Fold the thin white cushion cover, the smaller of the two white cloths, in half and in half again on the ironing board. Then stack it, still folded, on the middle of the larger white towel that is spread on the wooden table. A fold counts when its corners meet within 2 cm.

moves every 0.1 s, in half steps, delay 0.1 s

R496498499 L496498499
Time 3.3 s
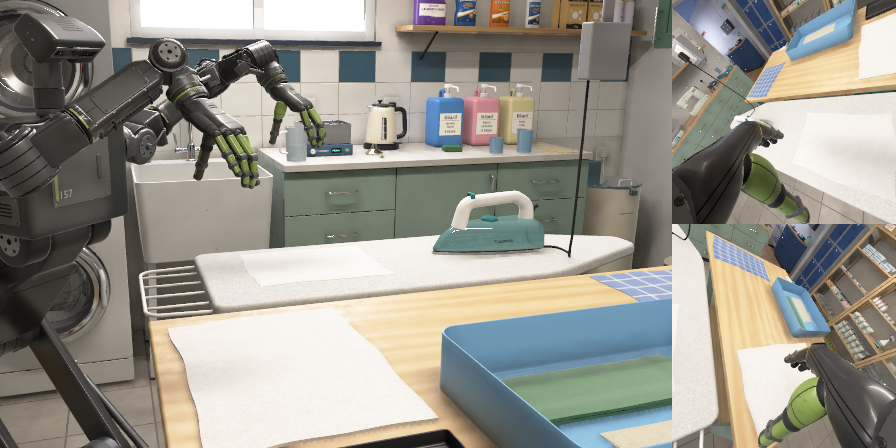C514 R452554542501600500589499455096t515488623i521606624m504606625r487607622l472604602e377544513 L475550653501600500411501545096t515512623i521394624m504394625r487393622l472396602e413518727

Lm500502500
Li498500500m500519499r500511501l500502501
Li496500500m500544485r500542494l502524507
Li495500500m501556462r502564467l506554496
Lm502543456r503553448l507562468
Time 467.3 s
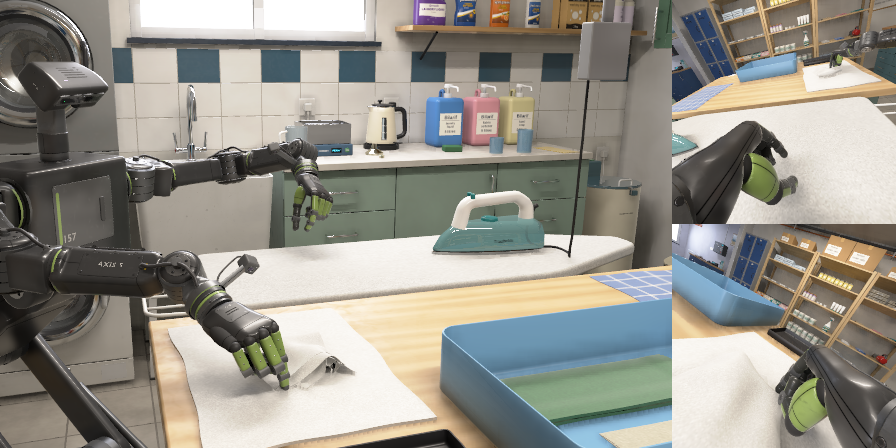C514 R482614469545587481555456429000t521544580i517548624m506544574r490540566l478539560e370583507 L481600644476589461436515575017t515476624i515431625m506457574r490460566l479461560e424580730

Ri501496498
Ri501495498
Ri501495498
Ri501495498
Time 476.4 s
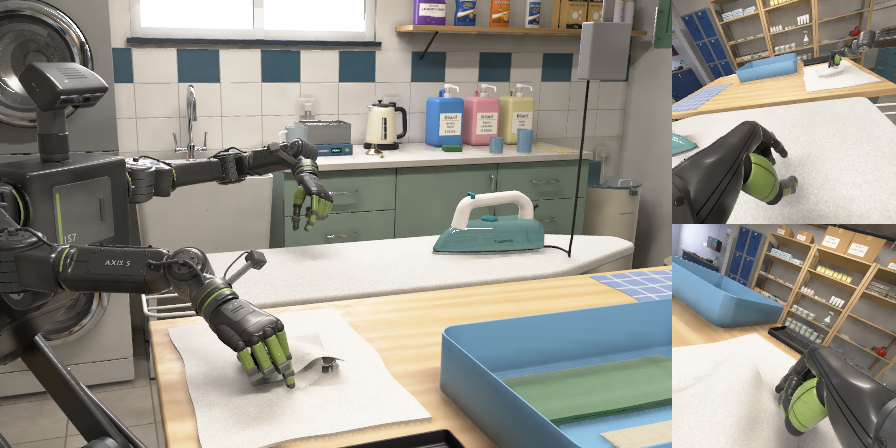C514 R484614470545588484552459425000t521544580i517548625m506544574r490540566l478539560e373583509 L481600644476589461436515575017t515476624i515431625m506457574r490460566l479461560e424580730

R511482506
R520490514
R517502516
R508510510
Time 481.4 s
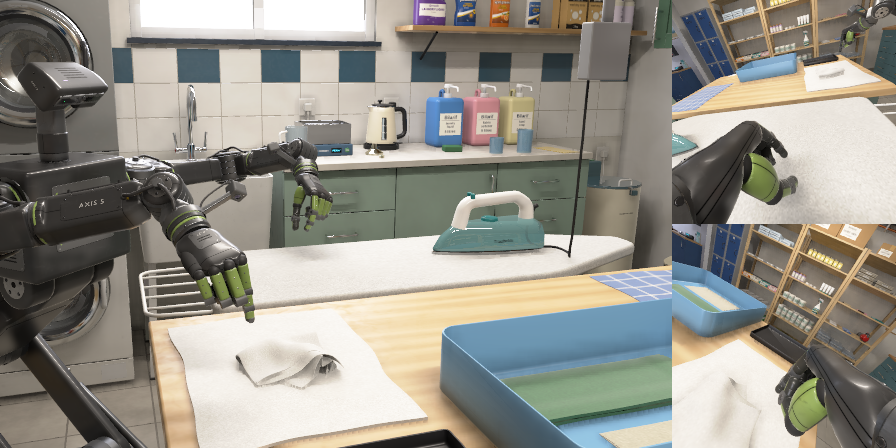C514 R470591474536592486547470417000t521544580i517548624m506544574r490540566l478539560e365570504 L481600644476589461436515575017t515476624i515431625m506457574r490460566l479461560e424580730

hold
Ri500501500
Rt500500510i499510503
Rt498491530i498530505
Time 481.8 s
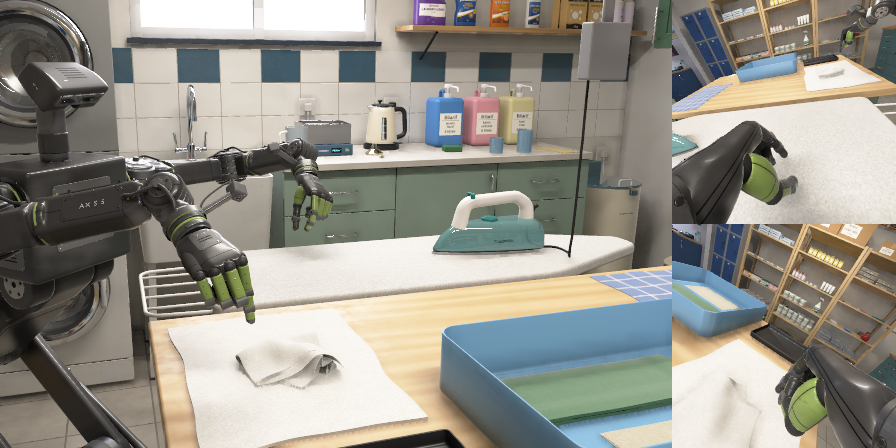C514 R470591474536592487547470417000t521544580i517548624m506544574r490540566l478539560e365570504 L481600644476589461436515575017t515476624i515431625m506457574r490460566l479461560e424580730

Rt496467542i498546501
Rt494449533i499544497l501500500
Rt496455516i500531495
Rt498471501
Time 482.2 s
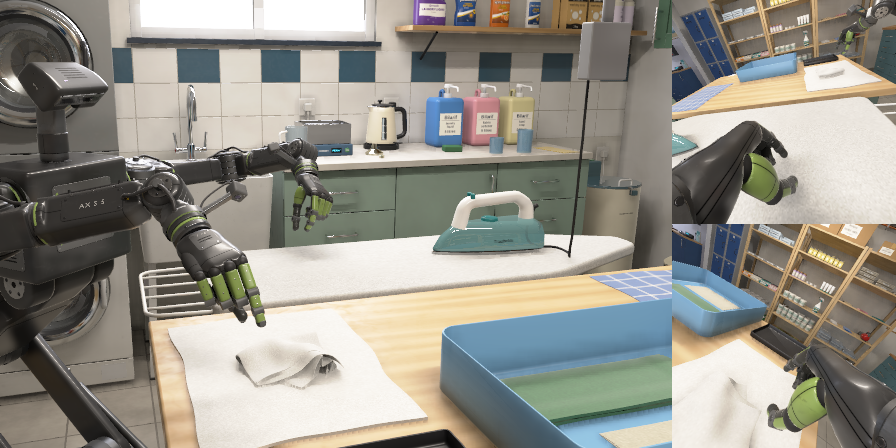C514 R470591474536592487547470417048t516507625i515596626m506544574r490540566l478539560e365570504 L481600644476589461436515575017t515476624i515431625m506457574r490460566l479461560e424580730

hold
hold
R494500509504498503500t500509501i500494502
R490502519505496505500t500515501i500489502
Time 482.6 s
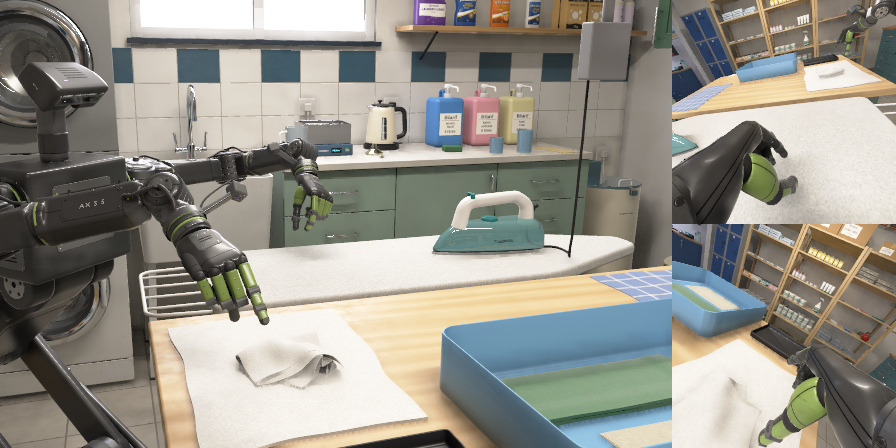C514 R470591474536593487547471417071t515489623i515605624m506544574r490540566l479539560e365570504 L481600644476589461436515575017t515476624i515431625m506457574r490460566l479461560e424580730

R487504526507494507500t500514500i500488501
R484506530509492508500t500511500i500489500
R486508530511492508500t500512500i500491499
R486512530510492510500t500507500i500489500
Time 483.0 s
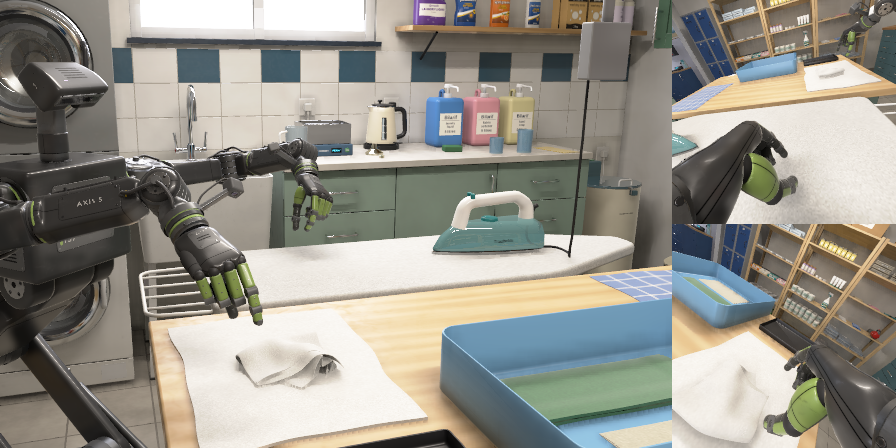C514 R467593480531595494552478418047t515506624i515591626m506544574r490540566l479539560e364570503 L481600644476589461436515575017t515476624i515431625m506457574r490460566l479461560e424580730

R486514532510492510500t500505500i500489500
R486514532509492508500t500503500i500495500
R486516530509492508500i500496500e496500497
R486518530509492508500t500503500e496500497
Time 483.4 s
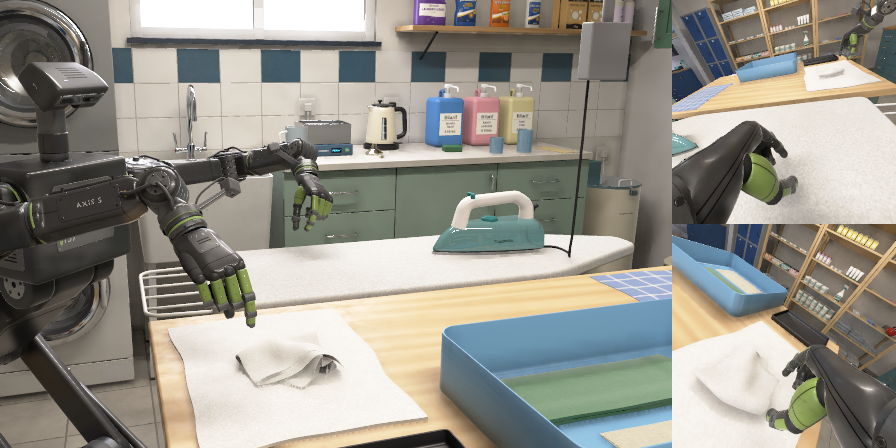C514 R465596487525597502558487420034t515513624i515580625m506544574r490540566l479539560e363570502 L481600644476589461436515575017t515476624i515431625m506457574r490460566l479461560e424580730

R486520530509492508500t500503500i500494500m500500499l500501499e496502497
R486522530507492507500t500501500i500499500m499500500l500501500
R487518526507492507500i500501500m500499500
R490514520505494505500m500500501
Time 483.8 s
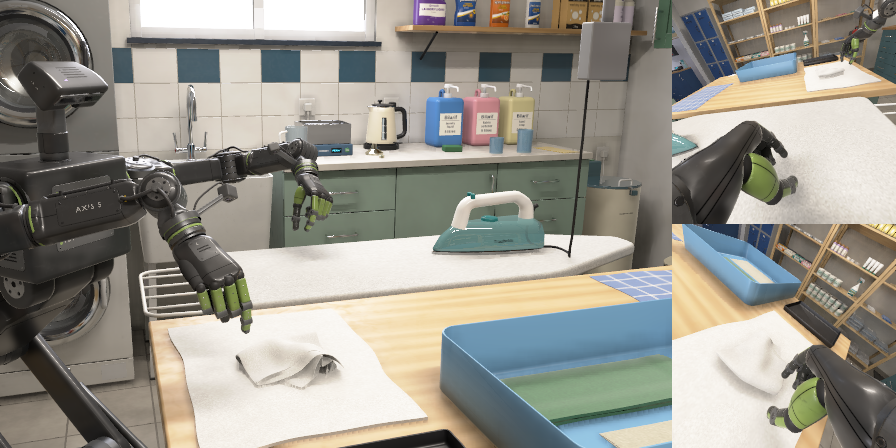C514 R462601494518598509563495423030t515515624i515576625m506544574r490540566l478539560e362571501 L481600644476589461436515575017t515476624i515431625m506457574r490460566l479461560e424580730

R494506509504496503500
R495502503
hold
hold
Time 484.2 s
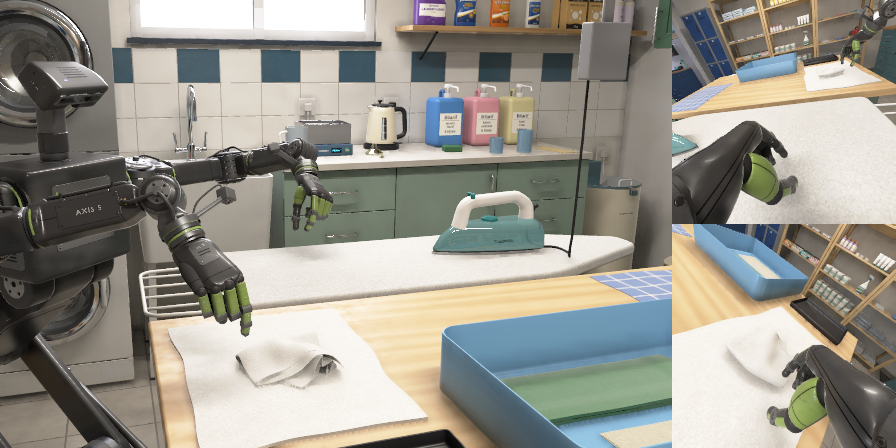C514 R461603496516598512565498424031t515515624i515578625m506544575r490540566l478539560e361572501 L481600644476589461436515575017t515476624i515431625m506457574r490460566l479461560e424580730

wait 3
R498510500
R498524502
R496528501
R498524500
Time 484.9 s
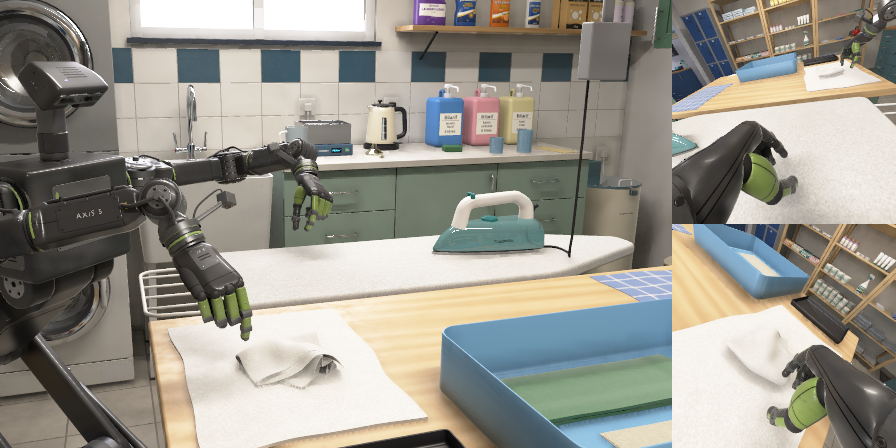C514 R461605496516598511565498424031t515515624i515578625m506544575r490540566l478539560e361573501 L481600644476589461436515575017t515476624i515431625m506457574r490460566l479461560e424580730

R501514496
R503506493
R504500489
R506500489
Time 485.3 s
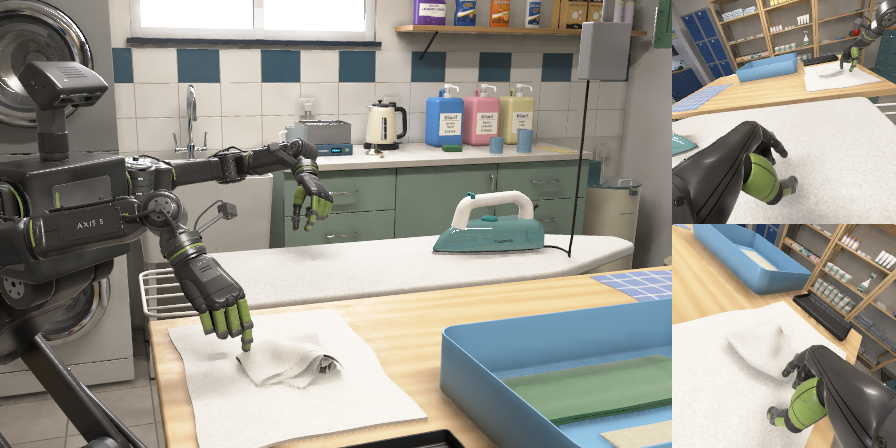C514 R462609496516598511565498424031t515515624i515578625m506544575r490540566l478539560e361575501 L481600644476589461436515575017t515476624i515431625m506457574r490460566l479461560e424580730

R506500491
R506500491
R504500489
R504500491
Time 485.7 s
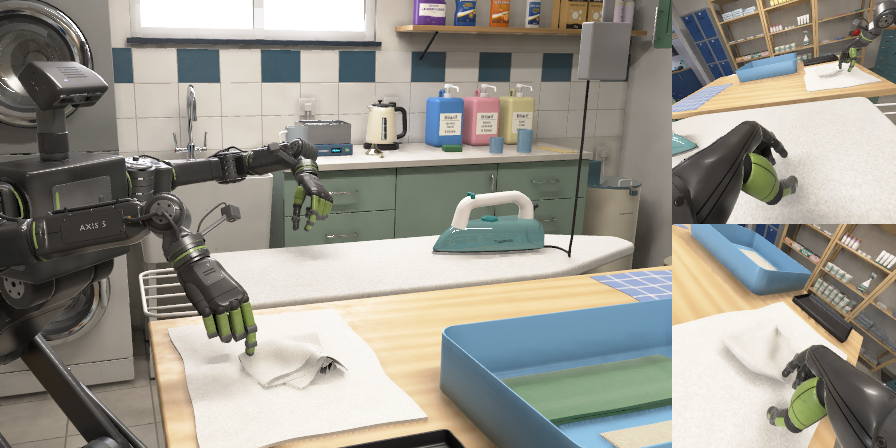C514 R463610493516598512565498424031t515515624i515578625m506544575r490540566l478539560e363575502 L481600644476589461436515575017t515476624i515431625m506457574r490460566l479461560e424580730

R506500491
R506500491
hold
R498498498
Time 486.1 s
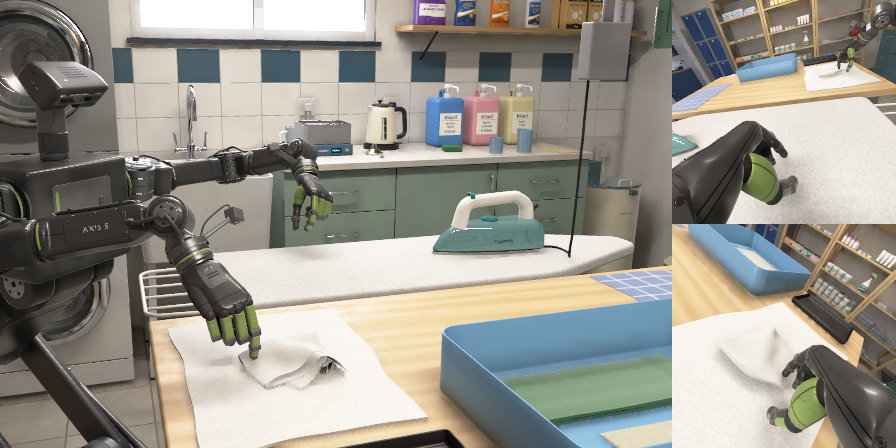C514 R465610491516598512565498424031t515515624i515578625m506544575r490540566l478539560e364575503 L481600644476589461436515575017t515476624i515431625m506457574r490460566l479461560e424580730

hold
hold
R502500498509500508500
R505504497516500513500
hold
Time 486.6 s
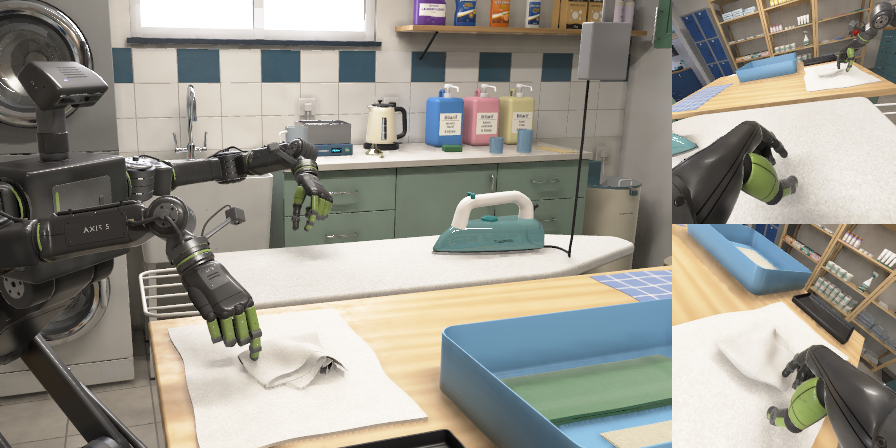C514 R465610491514598514565501424031t515515624i515578625m506544575r490540566l478539560e366575504 L481600644476589461436515575017t515476624i515431625m506457574r490460566l479461560e424580730

R498500500504500503500
hold
hold
hold
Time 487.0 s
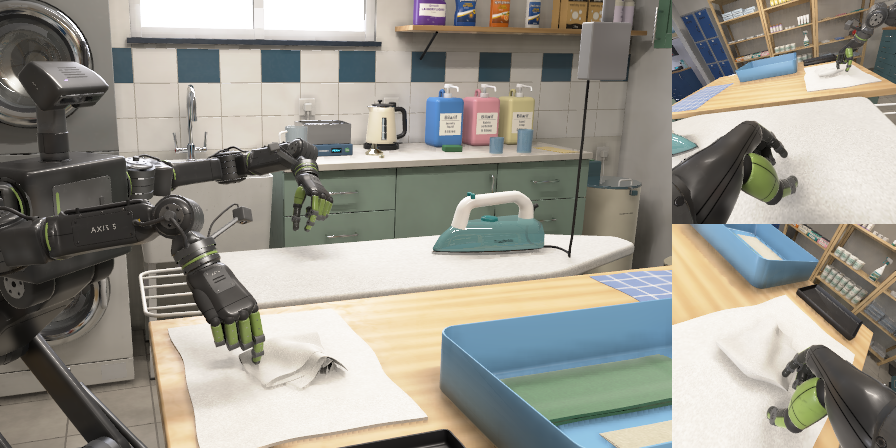C514 R466611491510598519565508425031t515515624i515579625m506544575r490540566l478539560e368575505 L481600644476589461436515575017t515476624i515431625m506457574r490460566l479461560e424580730

R498500500
hold
R498500500
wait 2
R501500496
R505500495i499499500
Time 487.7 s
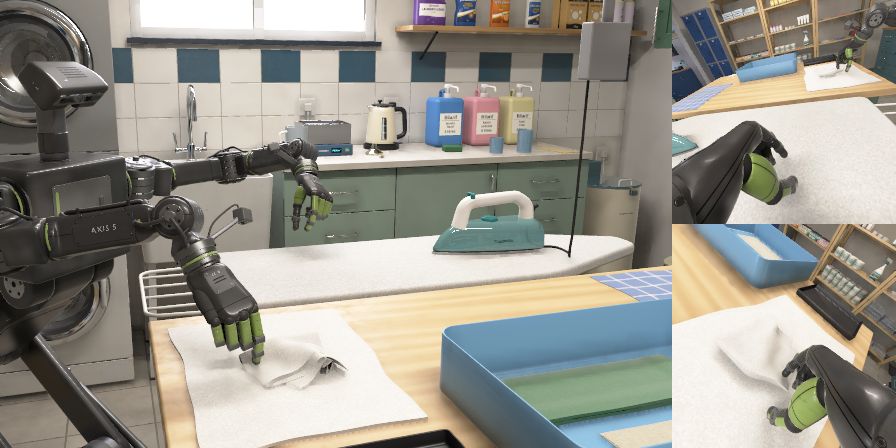C514 R466611491510598519565508425031t515515624i515579625m506544575r490540566l478539560e368575505 L481600644476589461436515575017t515476624i515431625m506457574r490460566l479461560e424580730

R507498493
R507498493
R507496493
R507498493i501500500
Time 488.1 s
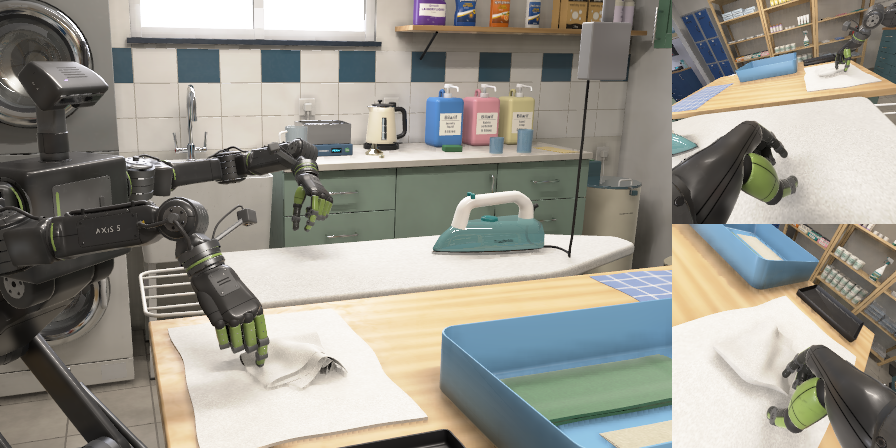C514 R468611490510598519565508425031t515515624i514578625m506544575r490540566l478539560e371575507 L481600644476589461436515575017t515476624i515431625m506457574r490460566l479461560e424580730

R508498491
R507498493
R507498493
R505498493
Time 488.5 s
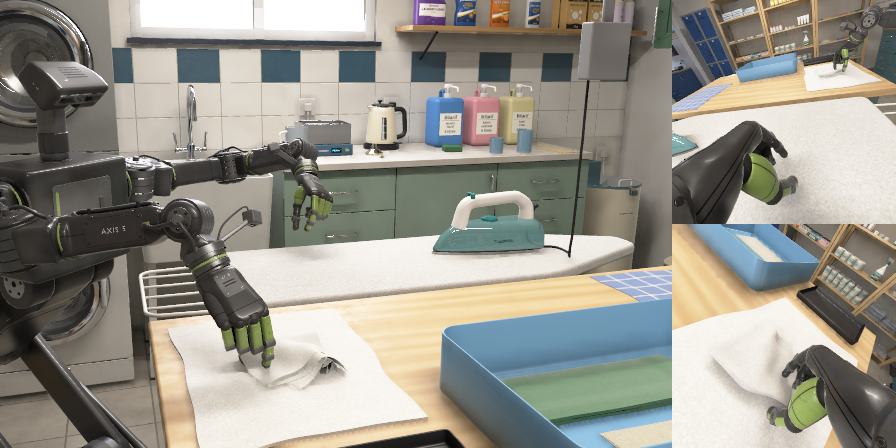C514 R470611488510598519565508425031t515515624i515578625m506544575r490540566l478539560e373575509 L481600644476589461436515575017t515476624i515431625m506457574r490460566l479461560e424580730

R503498494
hold
hold
hold
R496500499
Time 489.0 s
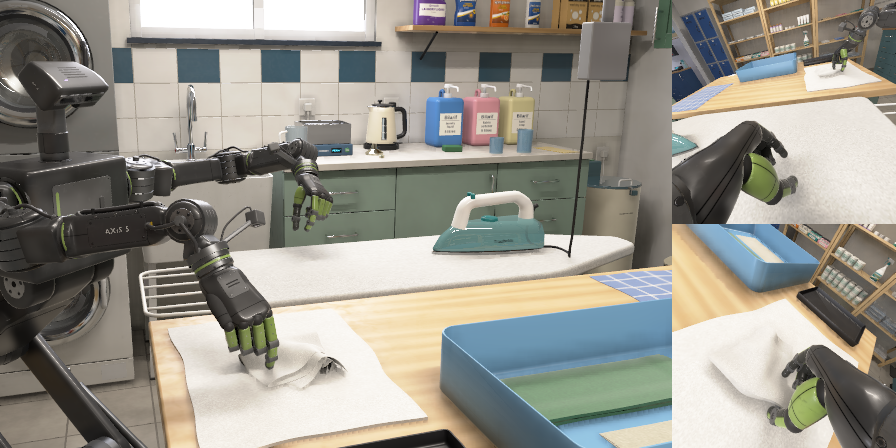C514 R471611488510598519565508425031t515515624i515578625m506544575r490540566l478539560e375574510 L481600644476589461436515575017t515476624i515431625m506457574r490460566l479461560e424580730

R496502499
R498502500
R498500500
hold
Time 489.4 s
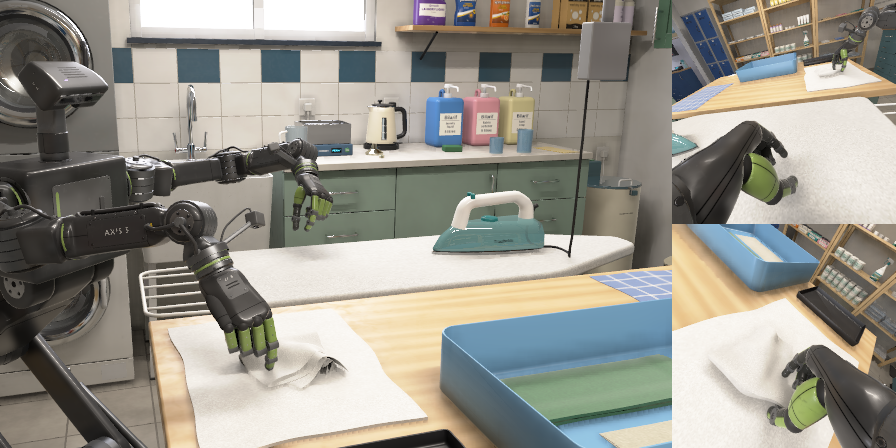C514 R471612488510598519565508425031t515515624i515578625m506544575r490540566l478539560e375575510 L481600644476589461436515575017t515476624i515431625m506457574r490460566l479461560e424580730

hold
R496500499
R496502499
hold
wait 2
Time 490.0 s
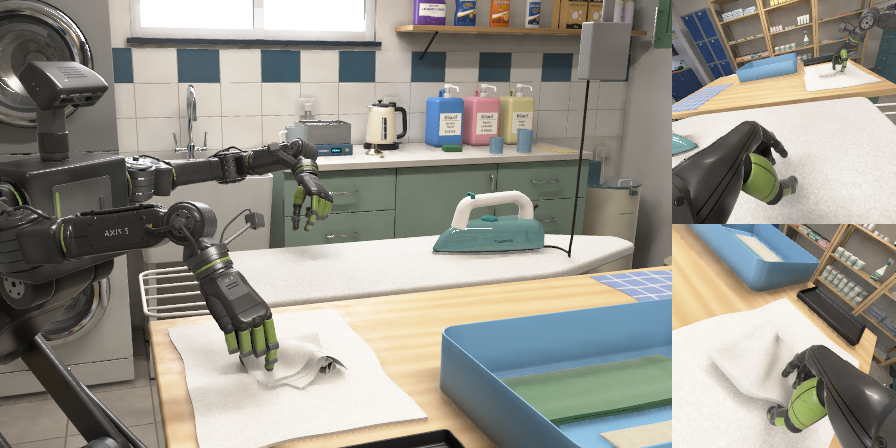C514 R471612488510598519565508425031t515515624i515578625m506544575r490540566l478539560e375575510 L481600644476589461436515575017t515476624i515431625m506457574r490460566l479461560e424580730

R498500500i499501500
R498502500
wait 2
R498500498t500498500i500503500
R501498496t500497500i500506500
R503498496t500497500
Rt500496500i500508500
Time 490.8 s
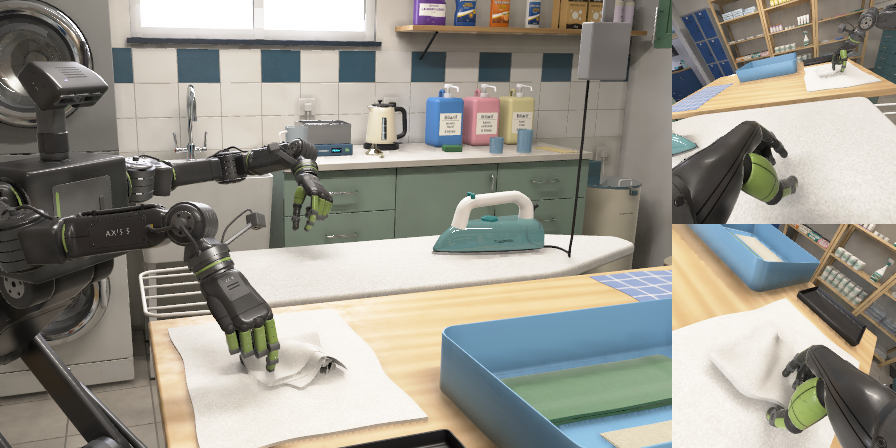C514 R472612487510598519565508425034t515513624i515580625m506544575r490540566l478539560e375575511 L481600644476589461436515575017t515476624i515431625m506457574r490460566l479461560e424580730

R502498498i500507500
R503498496t500496500i500508500
R503498496
R503498496t500496500i500506500
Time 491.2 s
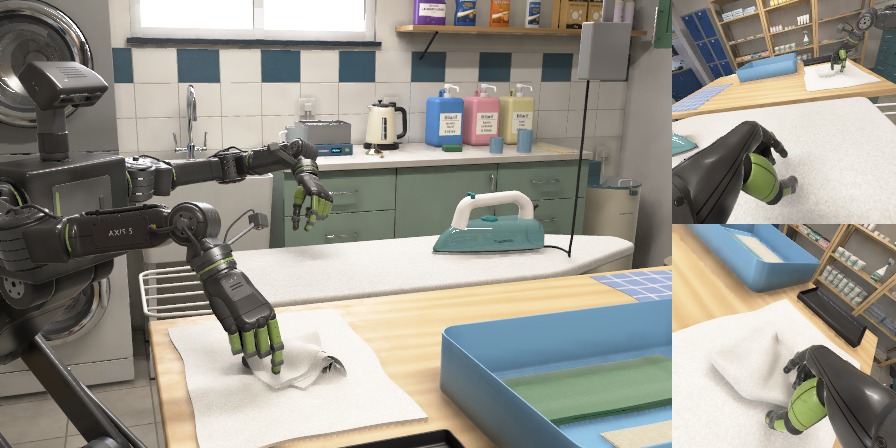C514 R473612487510598519565508425041t515509624i515587625m506544575r490540566l478539560e377575512 L481600644476589461436515575017t515476624i515431625m506457574r490460566l479461560e424580730

hold
R500500498t500496500i500506499
R503500496
R503500496t500496500i500505499
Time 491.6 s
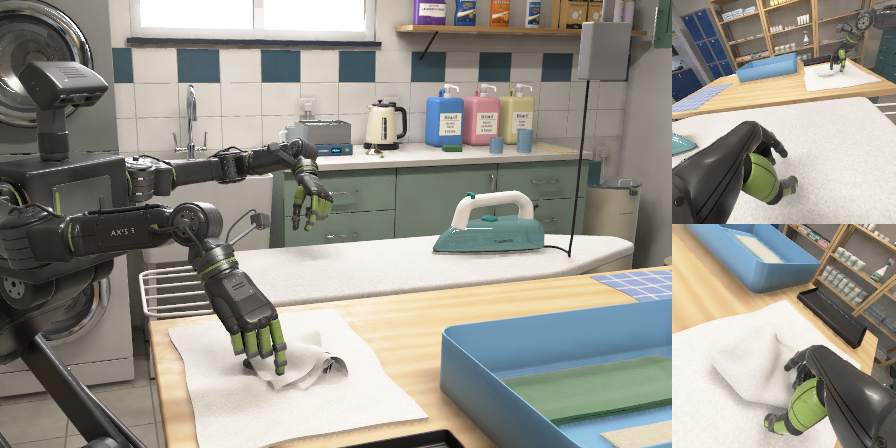C514 R474612486510598519565508425048t515505625i515592625m506544575r490540566l478539560e378575513 L481600644476589461436515575017t515476624i515431625m506457574r490460566l479461560e424580730

R502498498
R500498498
R500498498i501501500
hold
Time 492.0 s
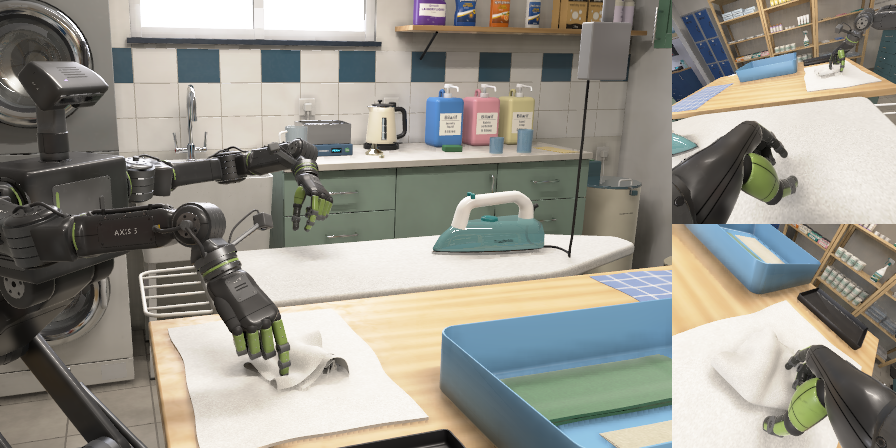C514 R475612486510598519565508425052t515502625i515595625m506544575r490540566l478539560e380574515 L481600644476589461436515575017t515476624i515431625m506457574r490460566l479461560e424580730

Ri501499501
Ri500499501
Rt500496500i500502501
R498498498
Rt500495500i500505500
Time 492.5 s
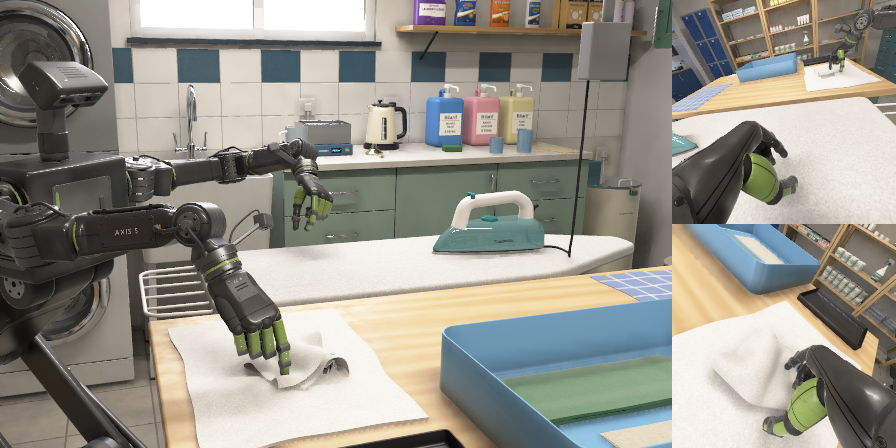C514 R475612486510598519565508425053t515502625i515594626m506544575r490540566l478539560e380574515 L481600644476589461436515575017t515476624i515431625m506457574r490460566l479461560e424580730

R499500496
R501500496t500496500i500506499
R501500496i500505499
R499498496t500496500i500507498
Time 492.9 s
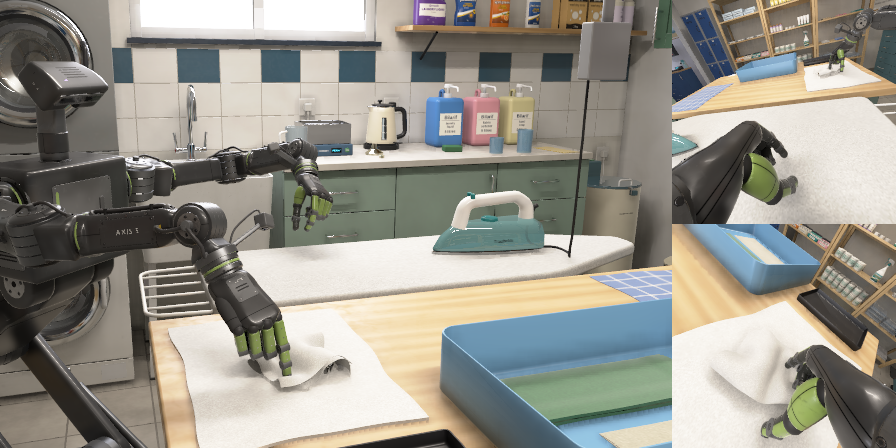C514 R475612486510598519565508425060t515496625i515598626m506544575r490540566l478539560e381574516 L481600644476589461436515575017t515476624i515431625m506457574r490460566l479461560e424580730

R499498496
R501498496t500497499i500506498
R501498496
hold
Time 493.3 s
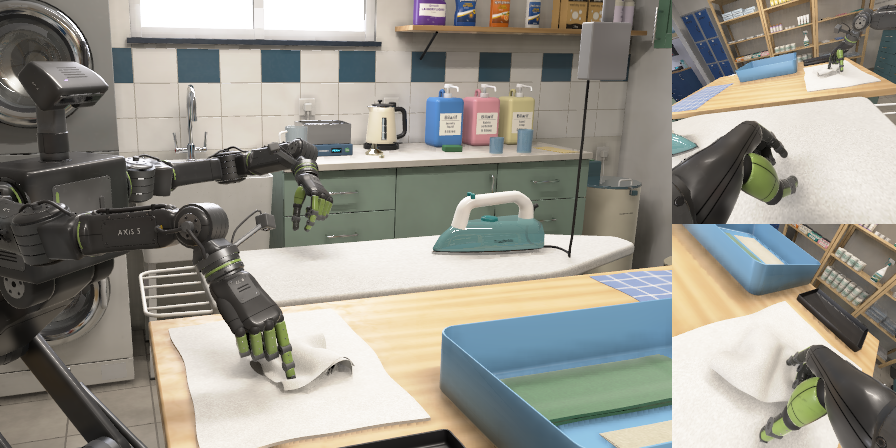C514 R476612485510598519565508425067t515492624i515604624m506544575r490540566l478539560e382574517 L481600644476589461436515575017t515476624i515431625m506457574r490460566l479461560e424580730

R498492498t500499500i500501500
R498486500
R498480500i500498501
R498476500t500507501i500495502
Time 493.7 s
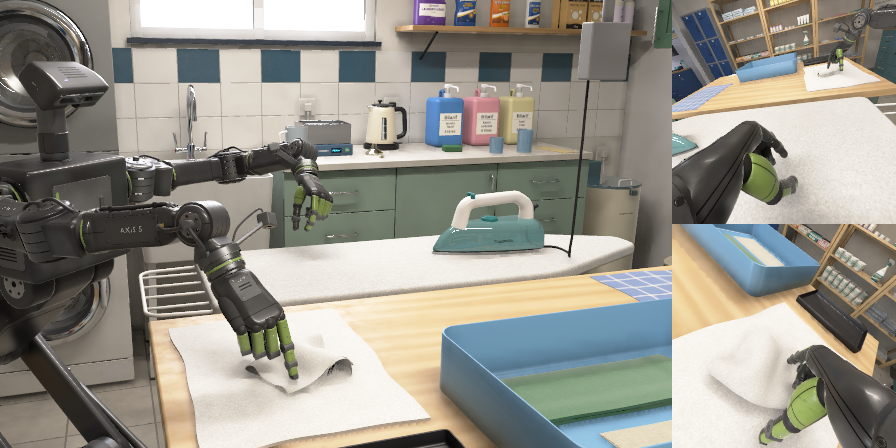C514 R476611484510598519565508425070t515490624i515607623m506544575r490540566l478539560e383573519 L481600644476589461436515575017t515476624i515431625m506457574r490460566l479461560e424580730

R496472501495498495500t500506501
R489470502490496490500t500511500i500490501
R484470501487492485500t500503500i500488501e445498447
R483472503483488482500t500508499i500488500
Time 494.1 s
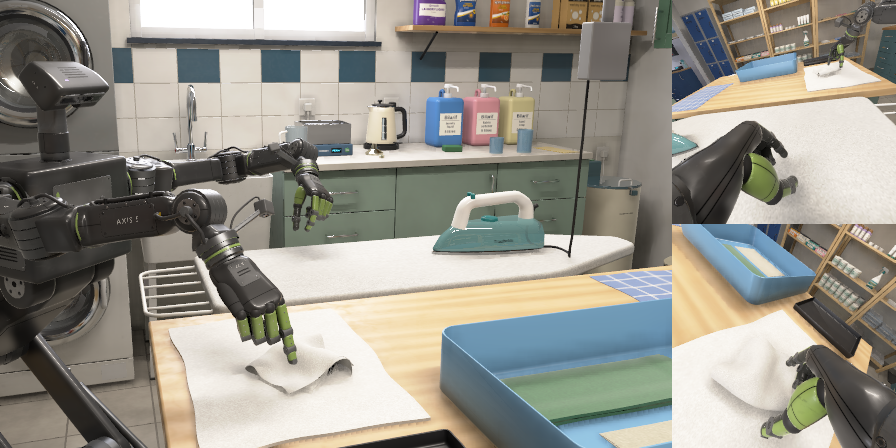C514 R476605484513598515566503425060t515498625i515600625m506544575r490540566l478539560e380571515 L481600644476589461436515575017t515476624i515431625m506457574r490460566l479461560e424580730

R483474505481488482500t500509500i500489500
R482476507479488480500t500505500i500497500m500500499l501500499
R481486504480488478500t500503500i500497500l501500500
R481494503482486476500t500511500i500490500
